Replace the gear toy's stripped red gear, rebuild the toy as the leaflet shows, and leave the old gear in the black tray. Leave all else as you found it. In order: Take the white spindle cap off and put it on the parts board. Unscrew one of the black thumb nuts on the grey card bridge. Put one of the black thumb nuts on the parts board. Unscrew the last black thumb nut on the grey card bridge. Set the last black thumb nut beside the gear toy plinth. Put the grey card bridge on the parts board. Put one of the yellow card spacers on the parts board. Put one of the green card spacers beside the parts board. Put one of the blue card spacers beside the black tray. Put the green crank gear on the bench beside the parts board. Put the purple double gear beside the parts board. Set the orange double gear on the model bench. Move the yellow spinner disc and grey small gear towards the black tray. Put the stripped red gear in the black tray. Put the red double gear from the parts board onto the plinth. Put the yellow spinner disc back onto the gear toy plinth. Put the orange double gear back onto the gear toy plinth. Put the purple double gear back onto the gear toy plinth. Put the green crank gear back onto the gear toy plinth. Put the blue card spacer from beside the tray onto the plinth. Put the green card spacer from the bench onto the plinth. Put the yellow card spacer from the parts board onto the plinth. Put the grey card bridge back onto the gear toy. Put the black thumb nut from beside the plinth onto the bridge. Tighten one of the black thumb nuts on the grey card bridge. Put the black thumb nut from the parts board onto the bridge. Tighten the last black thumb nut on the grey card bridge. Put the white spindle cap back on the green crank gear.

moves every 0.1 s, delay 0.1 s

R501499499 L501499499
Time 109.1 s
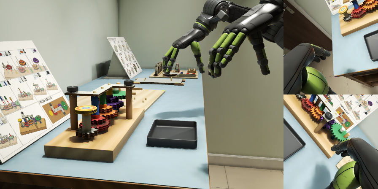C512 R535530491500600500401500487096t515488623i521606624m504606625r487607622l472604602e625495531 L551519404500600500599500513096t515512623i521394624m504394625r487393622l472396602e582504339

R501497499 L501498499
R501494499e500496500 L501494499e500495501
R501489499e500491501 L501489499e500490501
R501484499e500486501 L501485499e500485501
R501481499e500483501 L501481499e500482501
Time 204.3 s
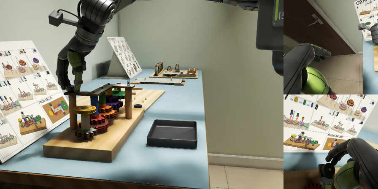C512 R452535444499600500438499578033t515523625i524571625m507571625r490540566l479539559e505462488 L507459396500600499594500535096t515512623i521394624m504394625r487393622l472396602e552443339

R502499500500553500500
R502500500500552500500
R502499500500542500500
R502499500500522500500
R502499500500506500500
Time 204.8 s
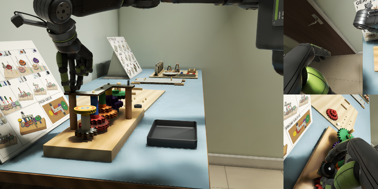C512 R453535444500600500531500595033t515523625i524571625m507571625r490540566l479539559e503471466 L507459396500600499594500535096t515512623i521394624m504394625r487393622l472396602e551443339

hold
hold
R501498499500498500500t500506500i500496500m500496500
R500498499500497500500e501497497
R501498500500496500500t500505500i500496500m500496500e500497499
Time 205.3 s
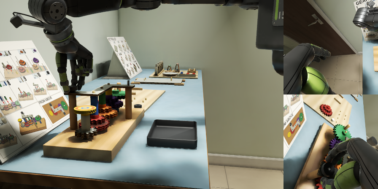C512 R453535444500600500531500595028t515526625i524569625m507569625r490540566l479539559e503471466 L508458396500600499594500535096t515512623i521394624m504394625r487393622l472396602e551443339

R503498500500492500500t500501500m499500500e499497504
R503498500500475501500t500506498m500497499r500500499l500500499
R502498500500457501500t501513496i499495499m500495498r500500497l500500497
R503499500500449500500t501517495i499492498m500492497e502484536
R502498501500448500500t501515496r500500497l501500497
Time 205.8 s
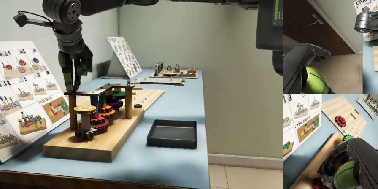C512 R453535444500600500494500600023t516529624i524567625m506567625r490540565l479539558e503467475 L507459396500600500594500535096t515512623i521394624m504394625r487393622l472396602e551443339

R502498501500448500500t500516496i499492498r500500497
R501498500500447500500l501501498e510490542
R501498500500447500500t500516495r500500497l500500498
R502498500500448500500m500493498l500500498e515495541
R501498500500448500500r500501497l500500498
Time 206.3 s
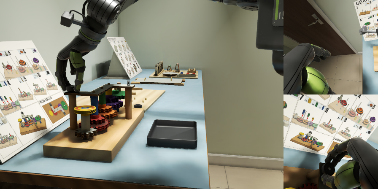C512 R453535444500600500408500539022t516530624i524566625m506566625r490540560l479540554e510460502 L508458396500600499594500535096t515512623i521394624m504394625r487393622l472396602e551443339

R501498500500448500500
R501498500500454500500e514502526
R501499499499462500500t500515495r500501499l500501499e509496514
R501499499499466500500
R501498499500469500500
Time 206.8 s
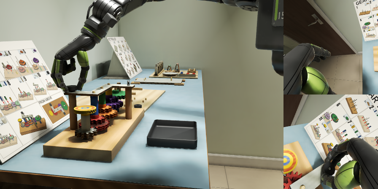C512 R453535444500600501408500462022t515530624i524567625m506567625r490541557l479540552e516460514 L507459396500600499594500535096t515512623i521394624m504394625r487393622l472396602e552443339

R500498499500471500500r499501499l500501499
R500499499500471500500e500517503
R501499499500470500500e499526502
R501499500500468500500e496529496 Le499500502
R500498499500465500500e493530490 Le499502501
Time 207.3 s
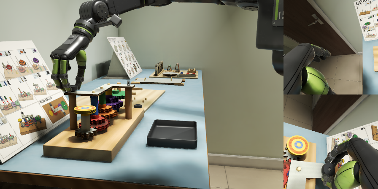C512 R453535444500600501448501415022t515529624i524566625m506566625r490542556l478542551e516469516 L508458396500600499594500535096t515512623i521394624m504394625r487393622l472396602e552443339

R501499499500462500500
R501499499500457500500
R501499499500452500500
R501499498500452499500
R501499498501454499500
